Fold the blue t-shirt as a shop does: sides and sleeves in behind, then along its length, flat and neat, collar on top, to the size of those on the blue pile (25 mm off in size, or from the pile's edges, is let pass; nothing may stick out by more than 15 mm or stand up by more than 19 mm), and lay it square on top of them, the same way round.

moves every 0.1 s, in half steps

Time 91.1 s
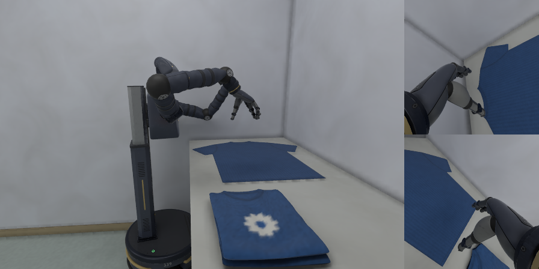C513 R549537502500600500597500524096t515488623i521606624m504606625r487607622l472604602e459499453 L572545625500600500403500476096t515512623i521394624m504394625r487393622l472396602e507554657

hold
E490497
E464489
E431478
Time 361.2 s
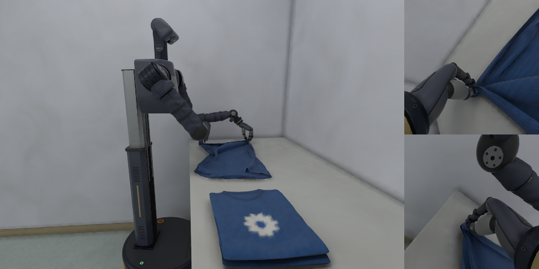C513 R495600624496593536492464593000t516540624i522548625m507548626r487547622l473549609e493555506 L582600629508600497410509543000t515461626i521448626m507447628r487453622l472451610e479560642

hold
hold
hold
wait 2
Rt505536480i496480489 L500502500t506459478
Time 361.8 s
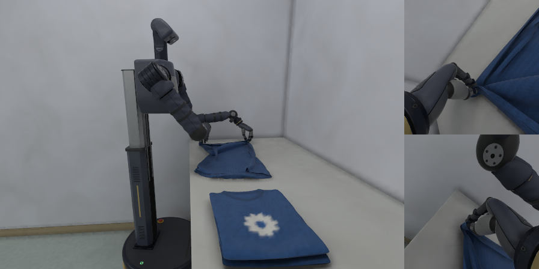C513 R496601624496593537491463592000t516540624i522548625m507548626r487547622l473549609e493555506 L582601630508600497409509541000t515461626i521448626m507447628r487453622l472451610e478560642

R498502502t503525488i498489495m497496496r500506501l498506501 Lt504471486i499512494m498509494r500494501l499495500
Rt500501497i499508500m498510499r500513501l498517501 L500504502t501496496i500495499m498493498r499486501l498486501
R498502504t499484500i500519500m499519500r500525502l499524500 L500504504t500515499i499483500m498486498r499479500l499478501
R500504504t500480501i498520500m500517501r500517499l501516499 L500504504t500519500i499481500m498487499r501484500l501484500
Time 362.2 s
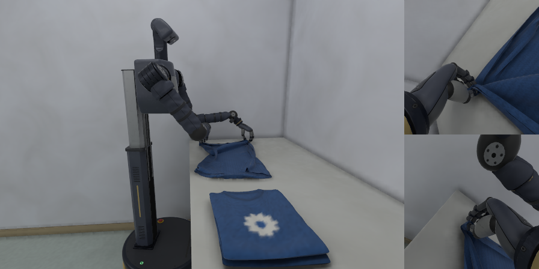C513 R495602625496593537491463592005t515538623i522557625m505558625r487561623l470565611e493555507 L582602630508600497409509541007t515462623i522441625m505439626r487439622l470437611e478560642

R500504504t500482501i499516499m499514500r500510498 L500504504t500518501m499488499r501491499l501493499
R500502502t500493501i499506500l501503499 L498504502t500507500i500495500m499494499r501495499l502495499
R498502502t500499500m499503500 L498502502t500501500m500498499l501496499
R498502502l501501500 L500502502i500501500r500498500
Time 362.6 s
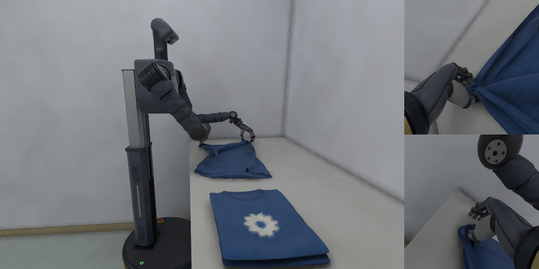C513 R495603626496593537491463592035t515522624i521572625m504572625r487571621l472574609e493555508 L582603631508600497409509541036t515479624i521428626m504428625r488428621l472427609e478560642

R500502502 L500502502
hold
L500502500
hold
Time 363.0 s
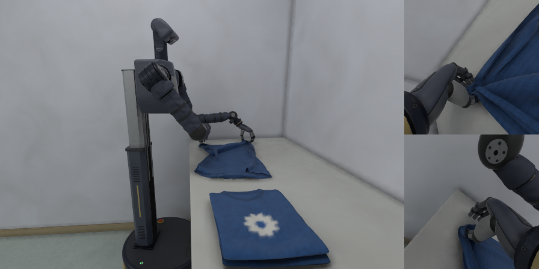C513 R495603626496593537491463592034t515522624i521572625m504572625r487571621l473574609e492555508 L582603631508600497409509541035t515478625i521428626m504429625r488428621l472426609e478560642

hold
hold
R500480500498500498500 L500494500
R502462500494502499500 L498490502
R502450500490504499500 L498486502
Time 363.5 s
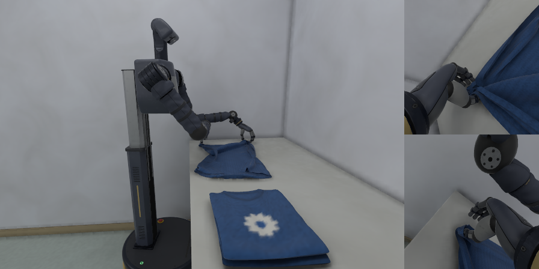C513 R496599626497594535491465593034t515522624i521572625m504572625r487571621l473574609e493555508 L582602632508600497409509541035t515478625i521428626m504429625r488428621l472426609e478560642

R502450498490504499500 L498486502
R504450498490502499500 L500486502
R506452496490502501500 L500484502
R505454492490504501500 L500484502
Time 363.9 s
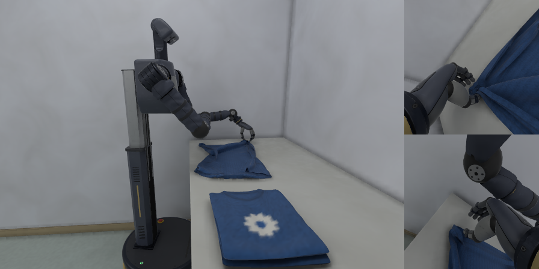C513 R497587625498596527494473596034t515522624i521572625m504572625r487571621l473574609e495553509 L582598632508600497409509541035t515478625i521429626m504429625r488428621l472426609e478559643

R505460488490504499500 L500482502
R506460481492504499500e527478492 L500482500
R510460473494504500500e539468481 L500480500
R513462461492504501500e536472473 L500480500
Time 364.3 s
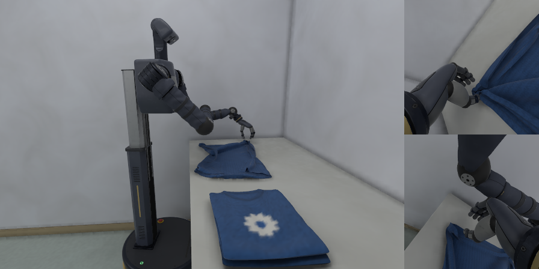C513 R499579620499598522497478598034t515522624i521572625m504572625r487571621l473574609e501548507 L582594632508600497409509541035t515478625i521429626m504429625r488428621l472426609e479558644

R514462451492504501500e529478465 L500480500
R513460441492506501500e538466455 L500480500
R514462433490506501500e542458446 L500478500
R518464422490504501500e531466439 L500478500
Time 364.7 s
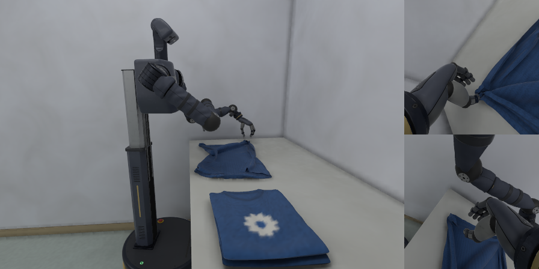C513 R502570606500599516501484599034t515522624i521572625m504572625r487571621l473574609e509541498 L582590632508600497409509541035t515478625i521429626m504429625r488428621l472426609e479558645

R519464416492504501500e520474432 L500478500
R519466410490506501500 L500478500
R520468404490506501500 L498478498
R520472402490506501500 L498478498500502502500e508498499
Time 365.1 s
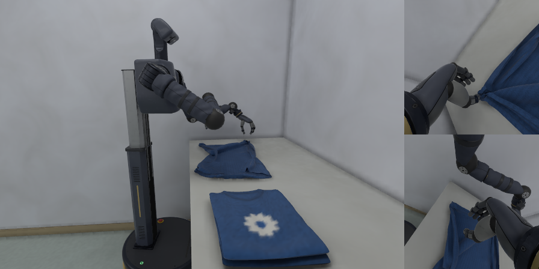C513 R506563586500600509506491599034t515522624i521572625m504572625r487571621l473574609e512536482 L582585632508600497409509541035t515478625i521429626m504429625r488428621l472426609e480557647

R520476400490506501500e489484419 L500476498
R520482400490506501500e483486417 L500476496
R520488400490506501500 L498478496500500502500
R518494406490506501500 L498478496
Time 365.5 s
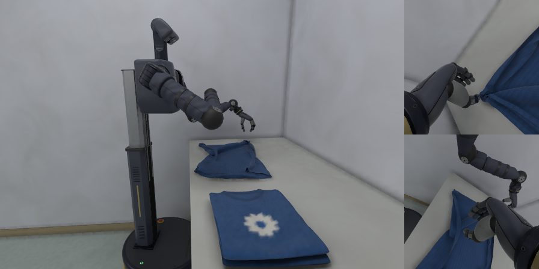C513 R510559564500600503511497599034t515522624i521572625m504572625r487571621l473574609e509532464 L582580632507600497409508542035t515478625i521429626m504429625r488428621l472426609e481556647

R517496410492506501500 L498476494502500502500
R515500412496506500500 L495478492502502502500
R515500414498508500500 L495478492
R515500414498508502500 L495478490500500502500
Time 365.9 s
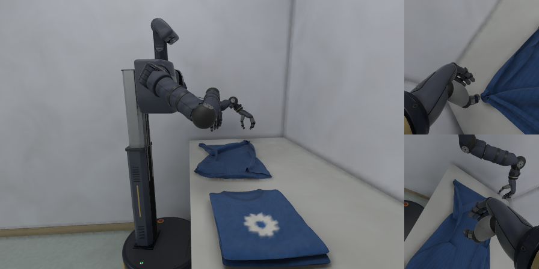C513 R513559545500600500516500599034t515522624i521572625m504572625r487571621l473574609e500527446 L581576630506600498410506542035t515478625i521429626m504429625r488428621l472426609e483555648

R515500414500506500500 L495478490500500504500
R513502415500506500500 L495478490
R513500417500508500500 L495478488500502502500
R513500417500508500500 L495480488
